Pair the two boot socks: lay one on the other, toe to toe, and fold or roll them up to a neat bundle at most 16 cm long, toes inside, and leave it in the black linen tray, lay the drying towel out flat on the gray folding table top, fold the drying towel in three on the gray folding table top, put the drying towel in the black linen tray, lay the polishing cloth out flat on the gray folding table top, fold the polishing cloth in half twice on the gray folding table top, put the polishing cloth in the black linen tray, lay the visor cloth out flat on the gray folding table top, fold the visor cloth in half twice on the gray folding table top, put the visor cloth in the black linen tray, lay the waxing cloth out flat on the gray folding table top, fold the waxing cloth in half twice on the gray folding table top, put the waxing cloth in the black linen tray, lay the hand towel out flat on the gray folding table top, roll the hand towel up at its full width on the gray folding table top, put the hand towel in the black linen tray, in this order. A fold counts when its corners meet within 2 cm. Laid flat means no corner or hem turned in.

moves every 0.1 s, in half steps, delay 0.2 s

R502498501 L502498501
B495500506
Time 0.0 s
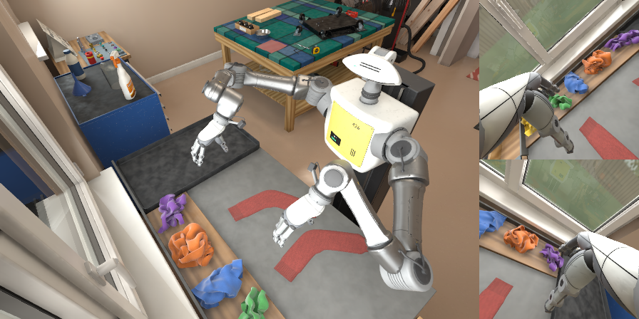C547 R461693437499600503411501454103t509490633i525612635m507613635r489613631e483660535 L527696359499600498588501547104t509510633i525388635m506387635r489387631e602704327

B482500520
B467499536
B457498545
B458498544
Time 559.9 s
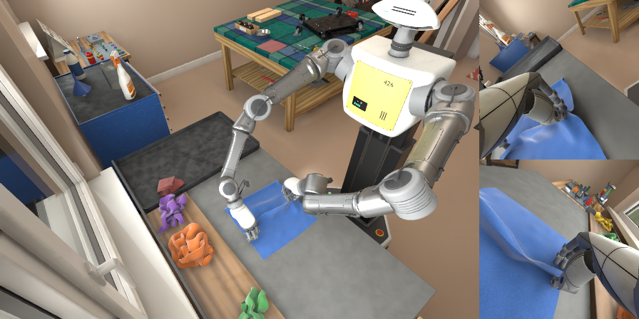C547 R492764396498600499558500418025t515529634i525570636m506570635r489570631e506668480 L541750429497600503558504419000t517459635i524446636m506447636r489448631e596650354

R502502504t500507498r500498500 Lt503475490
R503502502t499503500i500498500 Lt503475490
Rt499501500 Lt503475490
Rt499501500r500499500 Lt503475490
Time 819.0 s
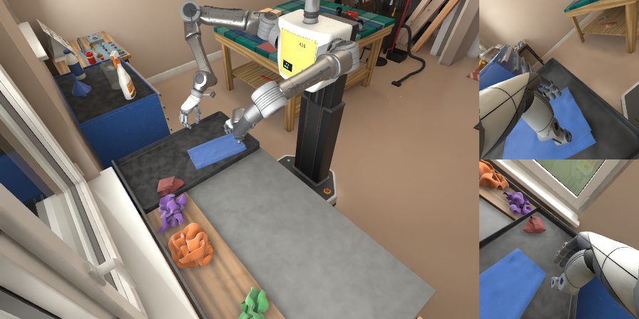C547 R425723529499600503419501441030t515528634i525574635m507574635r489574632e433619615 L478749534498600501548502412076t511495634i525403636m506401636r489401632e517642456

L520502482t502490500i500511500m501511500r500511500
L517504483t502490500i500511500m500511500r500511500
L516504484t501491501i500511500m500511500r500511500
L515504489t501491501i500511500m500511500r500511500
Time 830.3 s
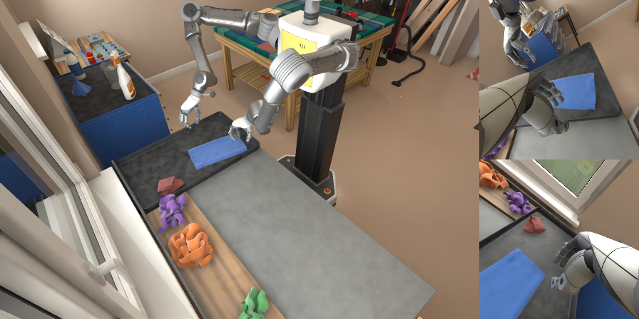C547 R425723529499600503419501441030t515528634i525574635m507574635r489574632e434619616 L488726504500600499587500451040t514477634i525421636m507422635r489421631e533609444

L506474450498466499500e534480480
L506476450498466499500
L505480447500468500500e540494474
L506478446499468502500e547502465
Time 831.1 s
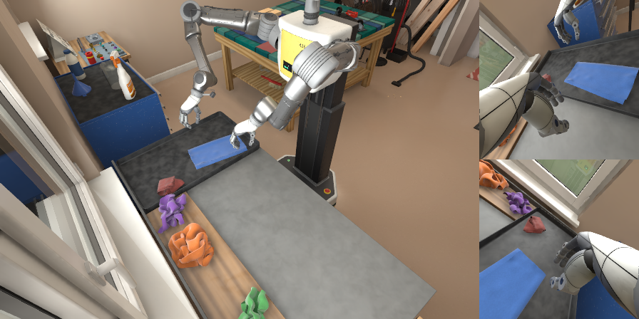C547 R425723529499600503419501441030t515528634i525574635m507574635r489574632e433619616 L489717482500600499600500497040t514477634i525421636m507422635r489421631e550602434

L507486439500466500500e552520468
L508488437500466500500e551524470
L509488435499468502500e550526471
L508490433497468500500e550530474
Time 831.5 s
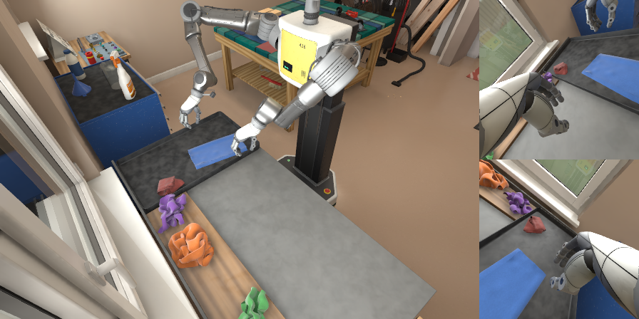C547 R425723529499600503419501441030t515528634i525574635m507574635r489574632e433619616 L490714469501600499598499522040t514477634i525421636m507422635r489421631e561605427

L506490429497468500500e549532476
L507490427499468502500
L507488427499466502500
L506492429500466500500e523510492
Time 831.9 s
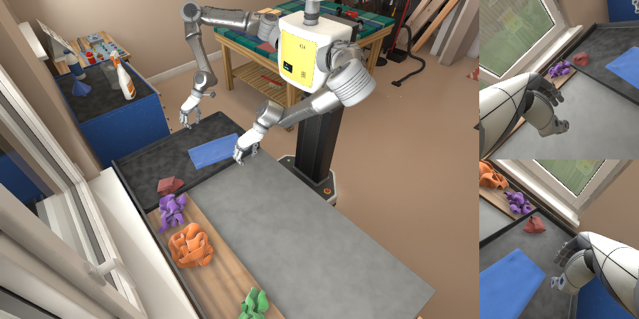C547 R425723529499600503419501441030t515528634i525574635m507574635r489574632e434620616 L492712455501600499590499544040t514477634i525421636m507421635r489421631e573611422

L503492426498468499500e524518490
L505496420498468499500
L504498425497468500500
L504498439499474502500
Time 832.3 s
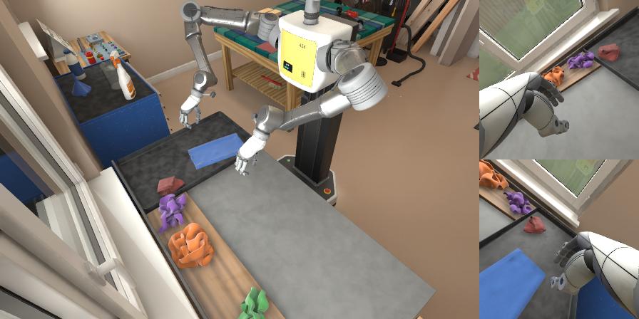C547 R425723529499600503419501441030t515528634i525574635m507574635r489574632e433619616 L493710439501600500576499565040t514477634i525421636m507421635r489421631e580613419

L504498459499484502500
L504498481497492500500
L502498497
L500498503500500500500
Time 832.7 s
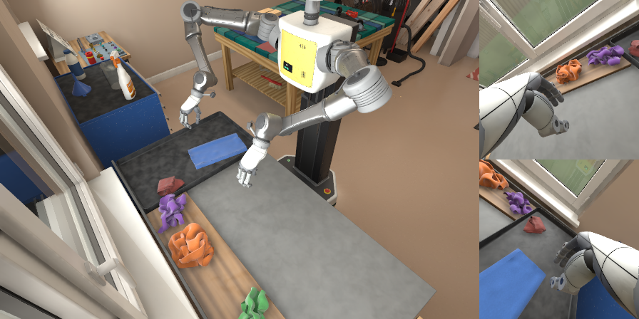C547 R425723529499600503419501441030t515528634i525574635m507574635r489574632e434619616 L494710425501600500563500578040t514477634i525421636m507421635r489421631e583614419

hold
hold
hold
hold
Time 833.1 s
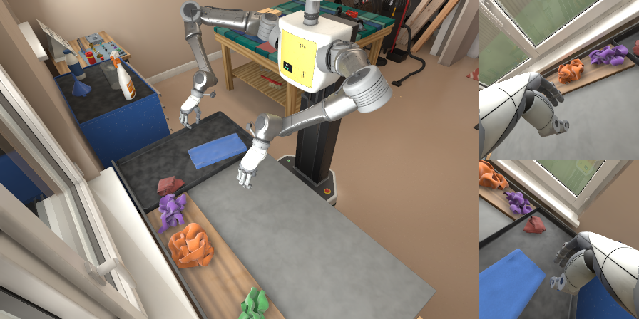C547 R425723529499600503419501441030t515528634i525574635m507574635r489574632e434619616 L494710424501600499562500578040t514477634i525421636m507421635r489421631e582614419

hold
L500500503
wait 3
B500502500
B501508500
B503516500
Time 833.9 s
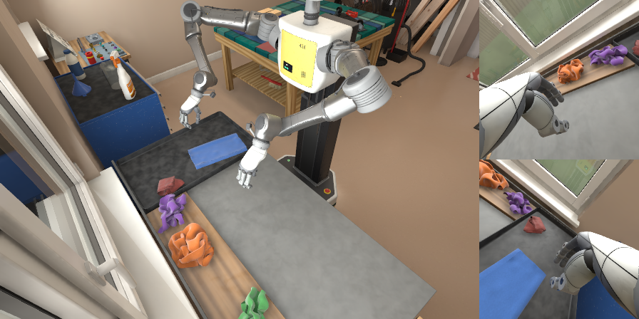C547 R425723529499600503419501441030t515528634i525574635m507574635r489574632e434619616 L494710425501600499562500578040t514477634i525421636m507421635r489421631e582614419

B504524500
L506500495 B505531500
B506538500
B507544500
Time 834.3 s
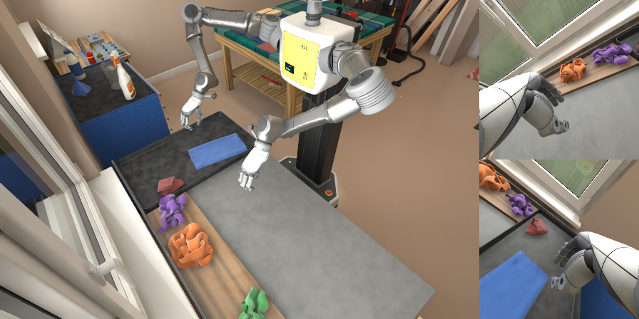C547 R428723524499600502419501441030t515528634i525574635m507574635r489574632e436620610 L496710420501600499562500578040t514477634i525421636m507421635r489421631e585614413

B508550500
B509556500
B510561499
B510565499
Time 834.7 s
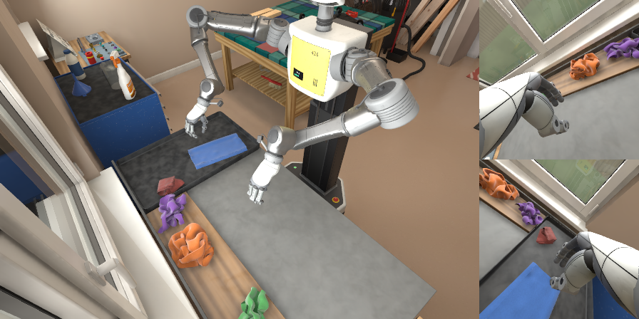C547 R436723507499600503419501441030t515528634i525574635m507574635r489574632e445619594 L505710403501600499562500578040t514477634i525421636m507421635r489421631e593614397

B511568500
B511570500
B511572500
B512573500
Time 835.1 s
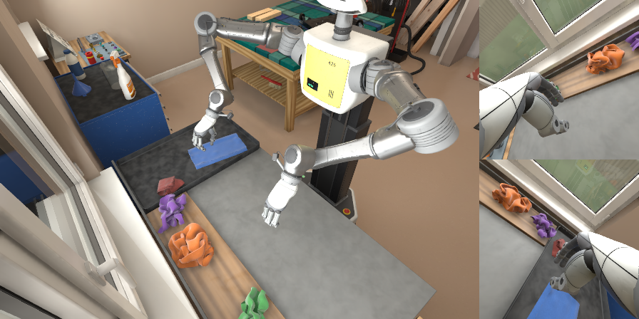C547 R449723483499600503419501441030t515528634i525574635m507574635r489574632e457620570 L517710379501600499562500578040t514477634i525421636m507421635r489421631e606614372

B512572500
B511571500
B511570500
B511567500
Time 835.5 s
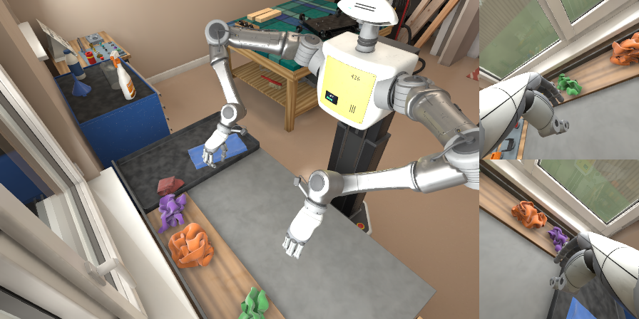C547 R463723455499600503419501441030t515528634i525574635m507574635r489574632e471619542 L531710351501600500562500578040t514477634i525421636m507421635r489421631e619614345

L500498503 B510564500
B509560500
B509555500
B508549500
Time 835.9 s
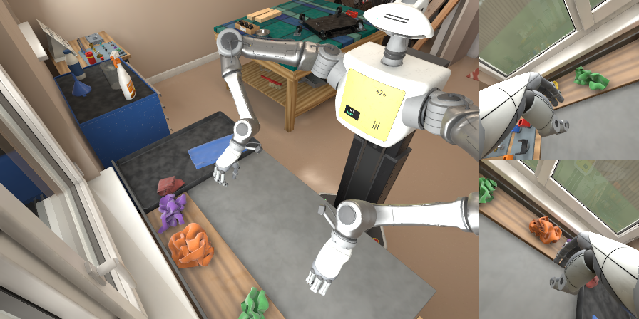C547 R476723429499600503419501441030t515528634i525574635m507574635r489574632e484619516 L544710325501600500562500578040t514477634i525421636m507421635r489421631e633614319

B507543500
B506537500
B505530499
B503522500
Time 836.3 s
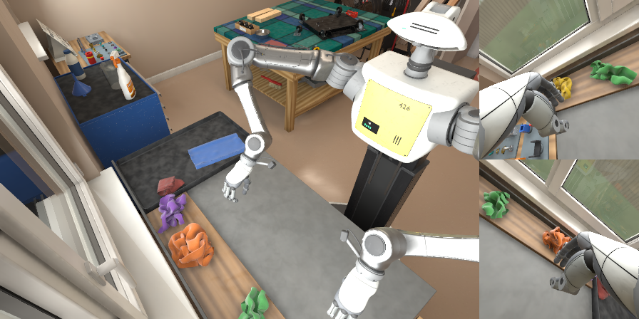C547 R486723409499600503419501441030t515528634i525574635m507574635r489574632e494619497 L554710305501600500562500578040t514477634i525421636m507421635r489421631e642614300

B502514500
B501507500
hold
hold
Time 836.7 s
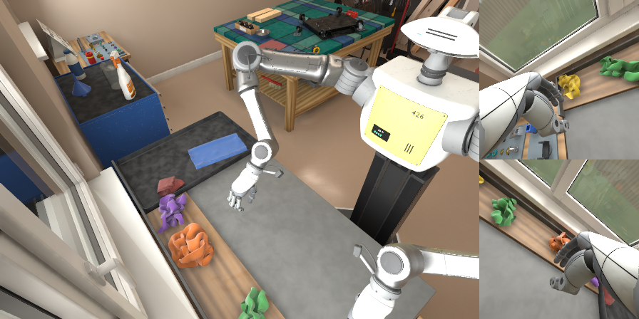C547 R490722400499600503419501441030t515528634i525574635m507574635r489574632e499619488 L558710296501600500562500578040t514477634i525421636m507421635r489421631e647614291

hold
hold
hold
L495498497498506499500t500501500i500499500m500499500r500499500
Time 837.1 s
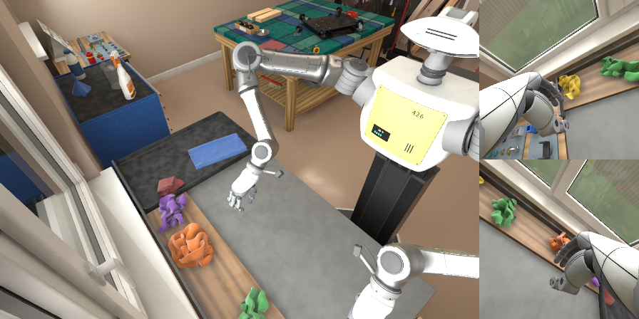C547 R490723401499600503419501441030t515528634i525574635m507574635r489574632e499619488 L558710297501600499563500578040t514477634i525421636m507421635r489421631e647614290

L487498494496514499500
L479500488494522498500
L473504483492528497500
L468506480491530496500
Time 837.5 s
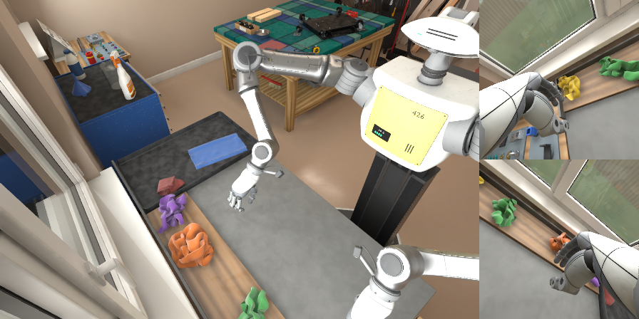C547 R490723400499600503419501441030t515528634i525574635m507574635r489574632e499619488 L557710296501600498566500575041t514478634i525420636m507421635r489420631e646614290

L469508478491530496500
L469510478492530497500
L469510478492532497500e472506505
L469510478491532499500
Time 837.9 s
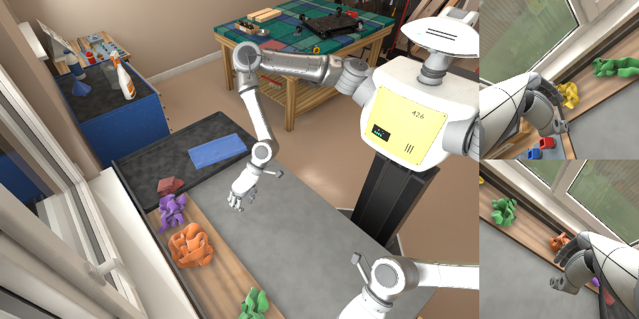C547 R490723401499600503419501441030t515528634i525574635m507574635r489574632e499619488 L550712291504600492581502559041t514478634i525420636m507421635r489420631e643615291

L466510479491530499500
L467514477492530497500
L467514477491530496500
L470514477491530499500
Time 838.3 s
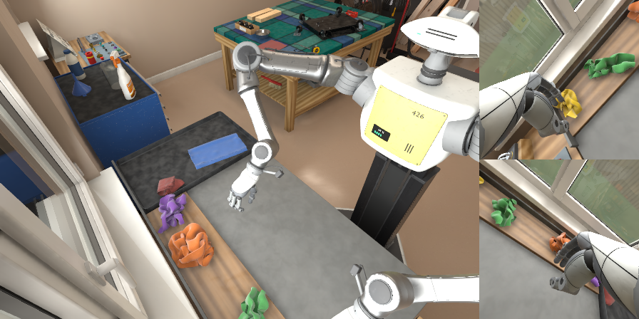C547 R490723401499600503419501441030t515528634i525574635m507574635r489574632e499619488 L543715286504599485592502539041t514478634i525420636m507421635r489420631e638616291

L470516477490530500500
L470520474490530500500
L471524472489530502500
L470528469489530502500
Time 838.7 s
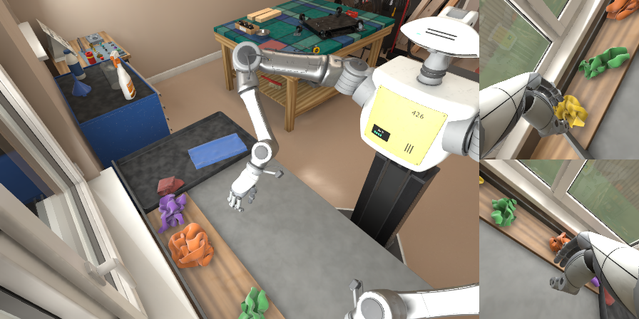C547 R490723401499600503419501441030t515528634i525574635m507574635r489574632e499619488 L536718281502597478598502517042t514478634i525420636m507421635r489420631e632619292

L471532468489530502500
L471536468490530503500
L472540466490530503500
L471542465489530502500
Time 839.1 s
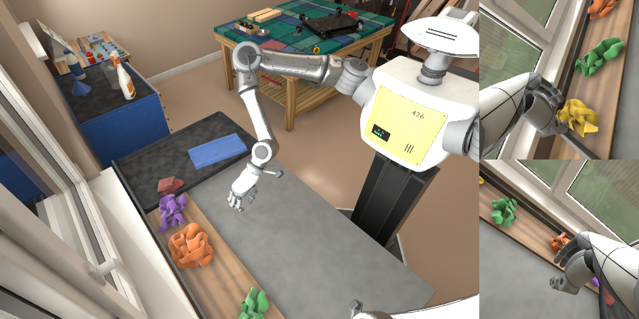C547 R490723401499600503419501441030t515528634i525574635m507574635r489574632e499619488 L529725274496595470600502495042t514478634i525420636m507421635r489420631e627626293

L472542466489530502500
L476534471491524503500
L483526479493518503500
L492512490
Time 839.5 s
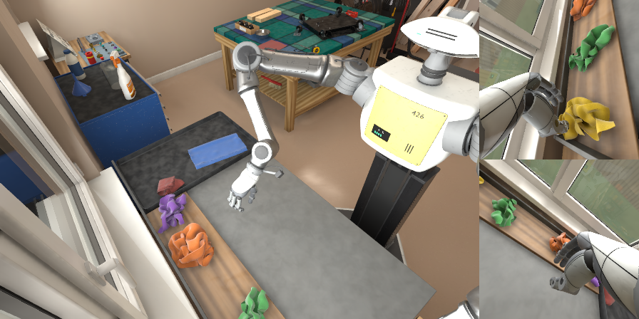C547 R490723401499600503419501441030t515528634i525574635m507574635r489574632e499619488 L523734266489593465596501472042t514478634i525420636m507421635r489420631e620638295

hold
hold
hold
hold
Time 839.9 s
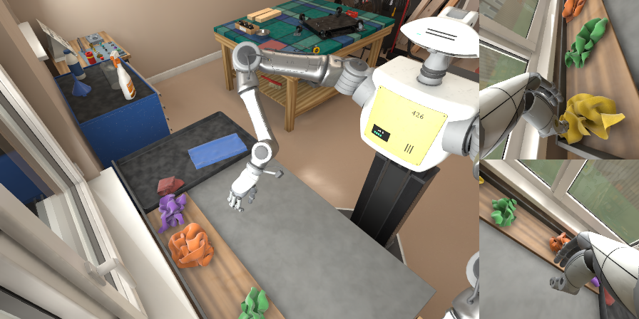C547 R490723401499600503419501441030t515528634i525574635m507574635r489574632e499619488 L520737263485592464593501464042t514478634i525420636m507421635r489420631e617644297

L503504500
L501508498
L502514497
L502520494
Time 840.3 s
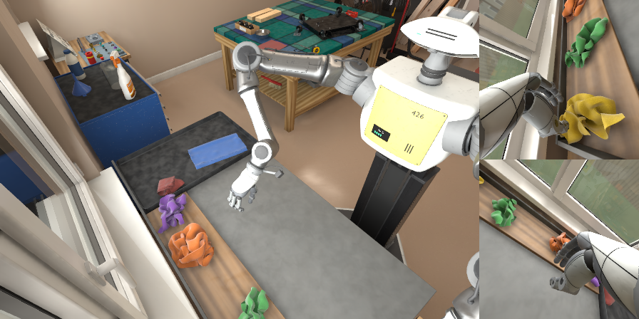C547 R490723401499600503419501441030t515528634i525574635m507574635r489574632e499619488 L520738263485592464594501465042t514478634i525420636m507421635r489420631e618644297

L501524496
L499524494
L499516494
L502512497
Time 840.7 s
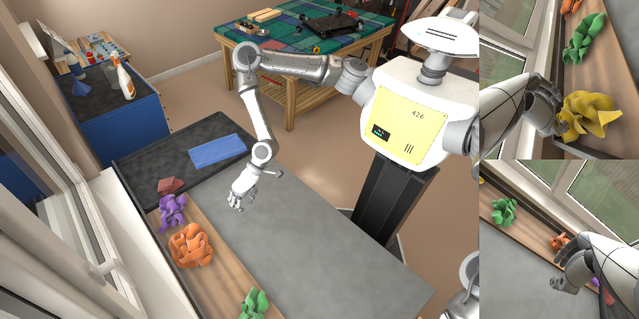C547 R490723401499600503419501441030t515528634i525574635m507574635r489574632e499619488 L520742261485592464593501465042t514478634i525420636m507421635r489420631e616649298

L503504500
hold
hold
hold
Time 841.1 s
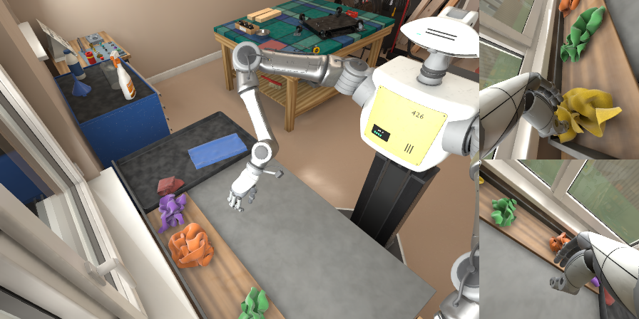C547 R490723401499600503419501441030t515528634i525574635m507574635r489574632e499619488 L519745260485592464594501465042t514478634i525420636m507421635r489420631e615652299

hold
hold
L504498501
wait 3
Lt501497500i499504500m500504500r500503500
Lt501495500i499506500m500505500r500504500
Li500506500m500505500r500505500
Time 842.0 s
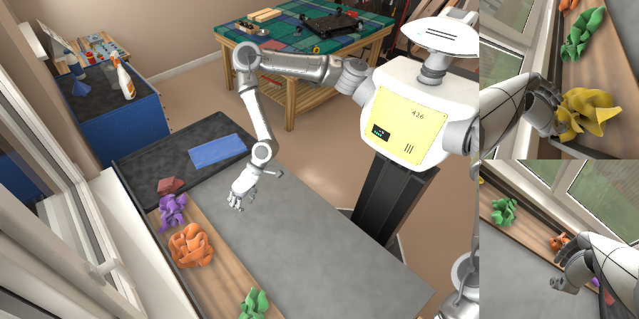C547 R490723401499600503419501441030t515528634i525574635m507574635r489574632e499619488 L520745260485592464594501465042t514478634i525420636m507421635r489420631e615652299

Lt501496500i500506500m500505500r500504500
Lt500497500i500506500m500505500r500504500
Lt500497500i500506500m500505500r500504500
Lt501497501i500506500m500506500r500504500
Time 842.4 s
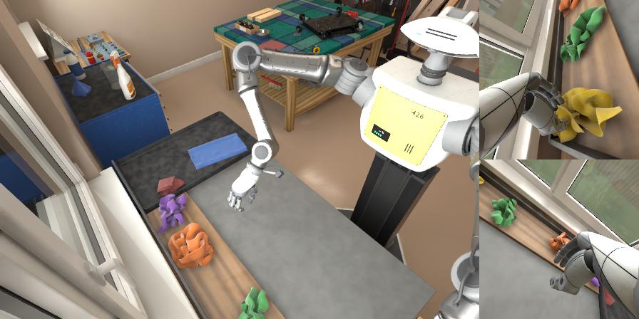C547 R490723401499600503419501441030t515528634i525574635m507574635r489574632e499619488 L520745260485592464594501465030t515473634i525427636m507426636r489425631e615652299

Lt501496501i500506500m500506500r500504500
Lt501496500i500506500m500506500r500504500
Lt501494500i500506500m500506500r500504500
Lt501494500i500506500m500506500r500504500
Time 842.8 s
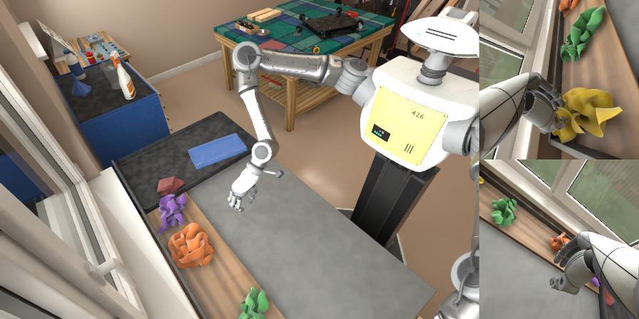C547 R490723401499600503419501441030t515528634i525574635m507574635r489574632e499619488 L520745260485592464594501465019t515470635i525435636m507433636r489430631e615652299

Lt501495500i500506500m500506500r500504500
Lt501494500i500507500m500506500r500504500
Lt501494500i500507499m500506500r500504500
Lt501495500m500506500r500504500
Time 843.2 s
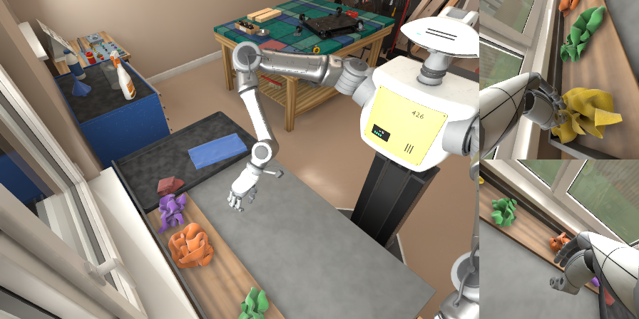C547 R490723401499600503419501441030t515528634i525574635m507574635r489574632e499619488 L520745260485592464594501465005t516463635i525442636m507441636r489435631e615652299

Lt501494500i500504499r500505500
Lt501492499r500505500
Lt501493499m499503499r500505500
Lt501491497i498504498m499504498r500506500
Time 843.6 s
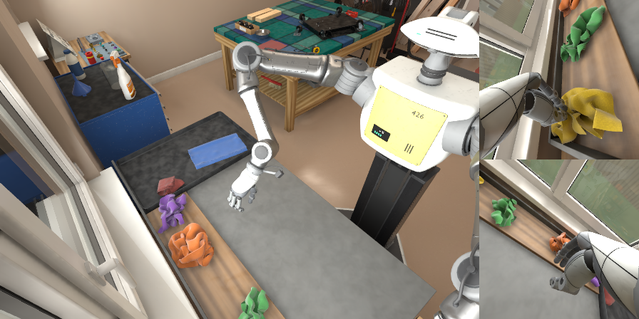C547 R490723401499600503419501441030t515528634i525574635m507574635r489574632e499619488 L520745260485592464594501465000t517460635i526446636m507446637r489440631e615652299

Lt502487495i498507497m499505497r500505500
Lt502485495i498507497m500506497
Lt502484495
Lt502484495i498505498
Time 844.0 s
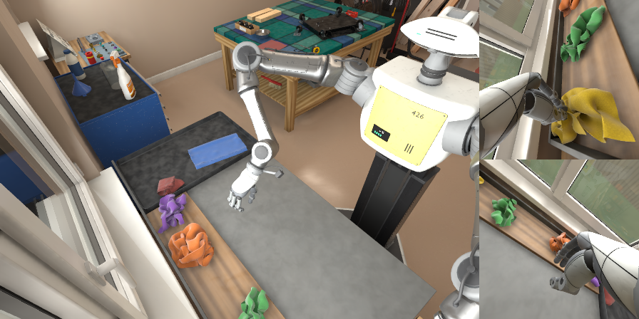C547 R490723401499600503419501441030t515528634i525574635m507574635r489574632e499619488 L520745260485592464594501465000t517460636i525448635m506447636r489447631e615652299

Lt502484495
Lt502484495
Lt502484495
Lt502484495
Lt502484495
Lt502484495
Lt502484495
Lt502484495
Lt502484495
Lt502484495
Lt502484495
Lt502484495
Lt502479493i497508497m499506497
Lt503475491i496510496m499507496
Lt503475490
Lt503475490i497512495
Lt503476491
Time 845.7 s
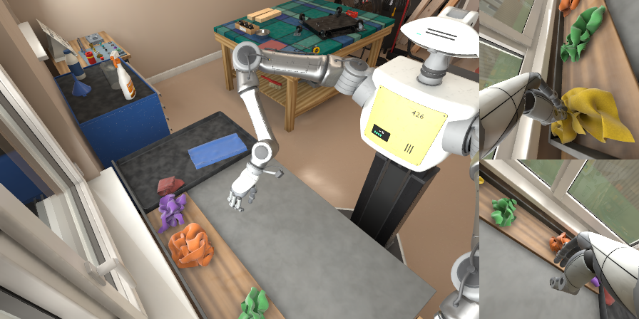C547 R490723401499600503419501441030t515528634i525574635m507574635r489574632e499619488 L520745260485592464594501465000t517458635i524448635m507448636r489448631e615652299

Lt503476491
Lt503476491
L505492503t503476491
L507482505500498500500t503476491
L509468509503494500500t503476491
L511458512506490499500t503476491
L513450516506490499500t503476491
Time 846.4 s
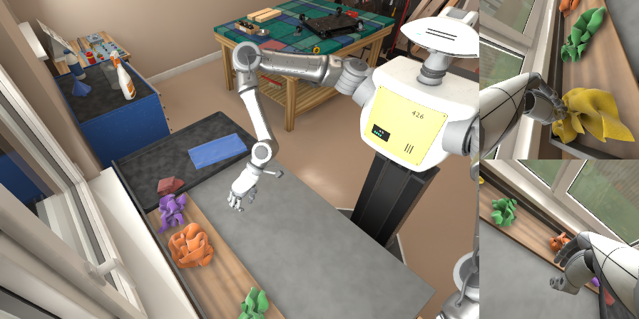C547 R490723401499600503419501441030t515528634i525574635m507574635r489574632e499619488 L520744260485592463594501465000t517458635i525449635m507449636r489448631e616651298

L515444518504490498500t503476491
L516442519504488498500t503476490
L518440523506486499500t503476490
L520438524506482499500t503476491
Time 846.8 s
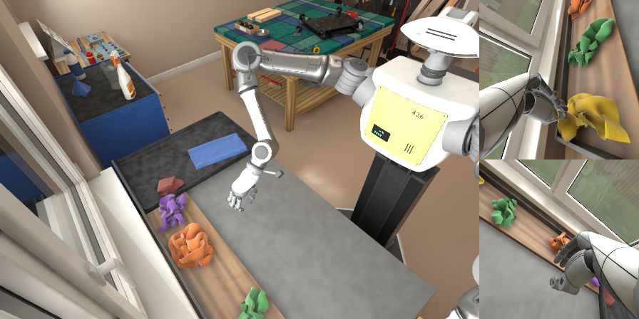C547 R490723401499600503419501441030t515528634i525574635m507574635r489574632e499619488 L522734263488593465596502472000t517457635i525448635m507449636r489448631e619639296

L522436525508480499500t503477491
L524432529508478499500t503477491
L523430530508476499500t503477491
L525428534508476499500t503477491
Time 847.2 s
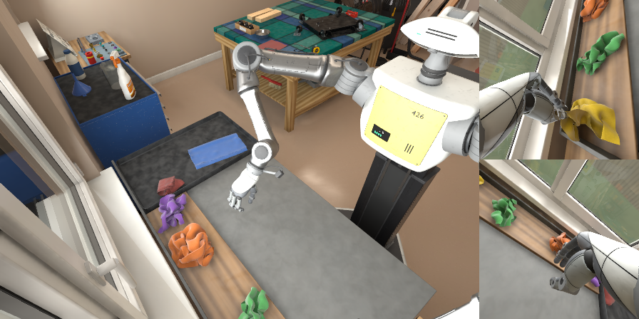C547 R490723401499600503419501441030t515528634i525574635m507574635r489574632e499619488 L525721268492594468599503484000t517457635i525448635m507449636r489448631e623625295

L526428540508478499500t503477491
L525430542507476497500t503477491
L523432543507476497500t503477491e511436520
L523436543508478499500t503477491e521456512
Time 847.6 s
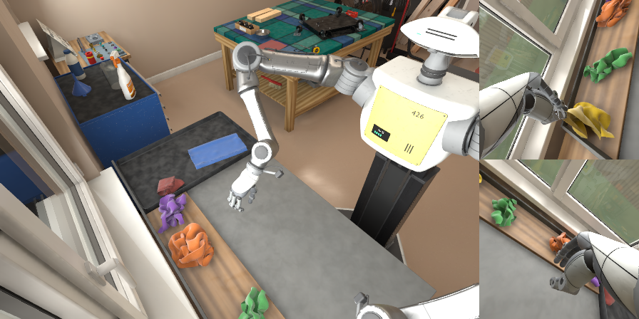C547 R490723401499600503419501441030t515528634i525574635m507574635r489574632e499619488 L530707275497596473600503501000t517457635i525448635m507449636r489448631e628608297

L522444542508478499500t503477491e524470504
L521450544507480500500t503477491e524482500
L517450549507484500500t503477491e526492494
L517452553507484500500t503477491e525502493
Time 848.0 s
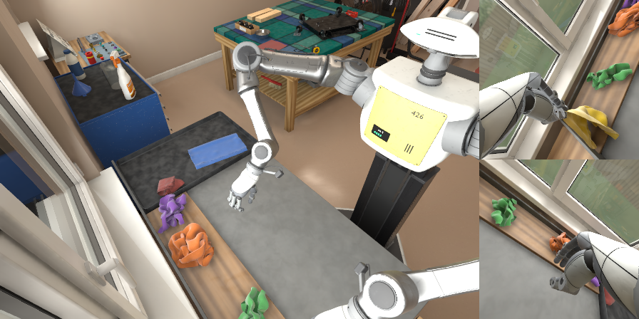C547 R490723401499600503419501441030t515528634i525574635m507574635r489574632e499620488 L535693284501598478598503518000t517457635i525448635m507449636r489448631e634598299

L513452555506484502500t503477491
L512456560506486502500t503477491
L509456565506486502500t503477491
L507458566506486502500t503477491
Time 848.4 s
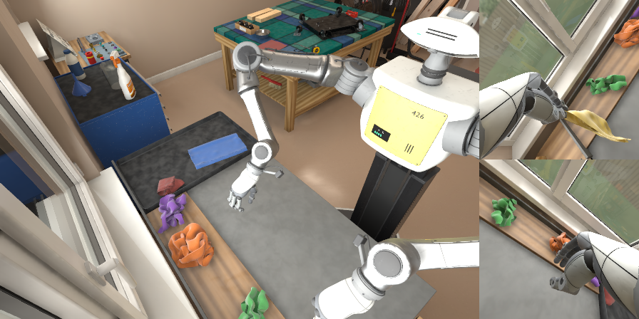C547 R490723401499600503419501441030t515528634i525574635m507574635r489574632e499620488 L538684294502599483595503530000t517457635i525448635m507449636r489448631e641596298

L506458568508484503500t503477491
L504462568509484501500t503477491
L500462573507486500500t503477491
L499466578506486502500t503477491e469470527
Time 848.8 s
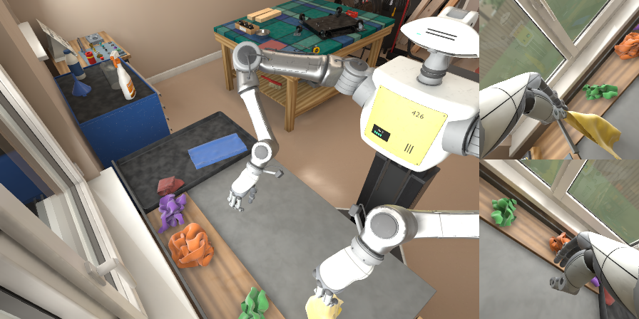C547 R490723401499600503419501441030t515528634i525574635m507574635r489574632e499619488 L539675308501599488591503540000t517457635i525448635m507449635r489448631e641591300

L498468579506484502500t503477491
L497470581508484503500t503477491
L495472580508486503500t503477491
L497476571506488502500t503477491e463474532
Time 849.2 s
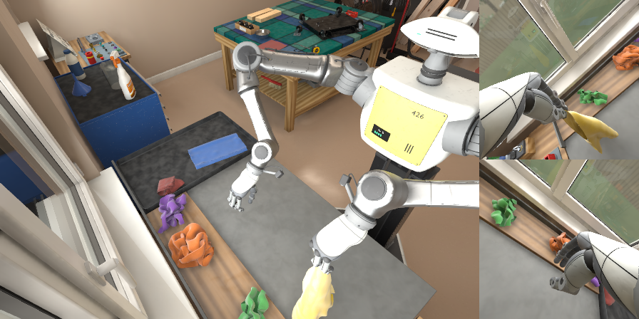C547 R490723401499600503419501441030t515528634i525574635m507574635r489574632e499619488 L538668324501600493586503551000t517456635i525448635m507449635r489448631e637585305

L499484558504490501500t503477491
L499490536t503477491
L501496516503496500500t503477491
L503498502t503477491
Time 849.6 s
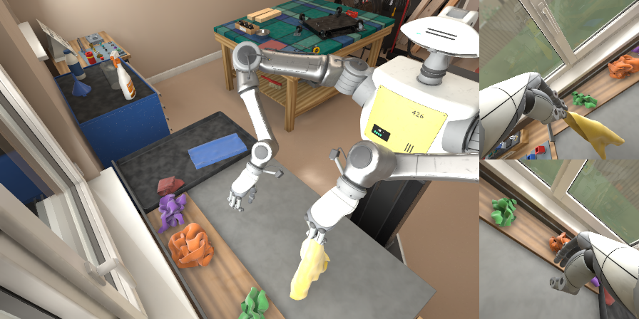C547 R490723401499600503419501441030t515528634i525574635m507574635r489574632e499619488 L537663339499600498581502558000t517456635i525448635m507449635r489448631e630580311

L504498498500500500500t503477491
Lt503477491
Lt503477491
Lt503477491
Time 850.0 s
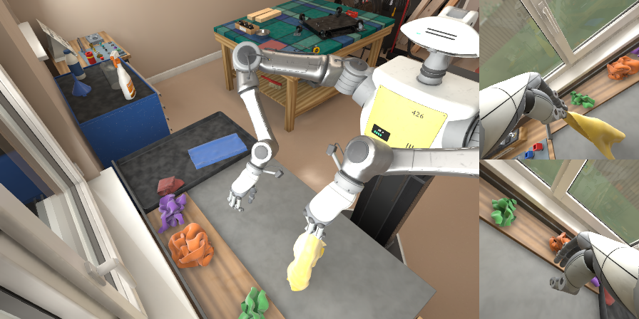C547 R490723401499600503419501441030t515528634i525574635m507574635r489574632e499619488 L536663341500600499580501560000t517456635i525448635m507449635r489448631e629579312

Lt503477491
Lt503477491
Lt503477491
Lt503477491
